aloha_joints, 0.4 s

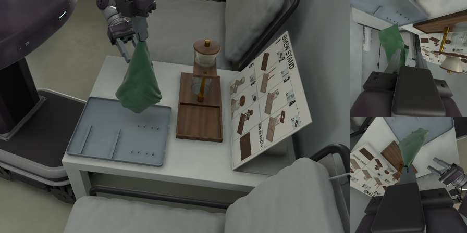R joints -33 21 12 99 -5 38 136, 431 39 342, 17 5 -98, -97 17 -16, 2. L joints 28 68 15 137 -56 -85 143, 358 138 174, 70 -56 -44, 62 78 0, 43. Torso joints 485. Base. Camera 743 -652 844, -18 65 -74, 94 34 6
[0.482, 1.195, 0.264, 2.396, -0.974, -1.479, 2.496, 0.45, -0.578, 0.369, 0.211, 1.734, -0.086, 0.658, 2.375, 0.02, 0.485, 0.000, 0.000, 0.000]

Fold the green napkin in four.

[0.340, 1.149, 0.237, 2.397, -0.904, -1.561, 2.607, 0.37, -0.575, 0.372, 0.213, 1.728, -0.079, 0.663, 2.511, 0.00, 0.485, 0.000, 0.000, 0.000]
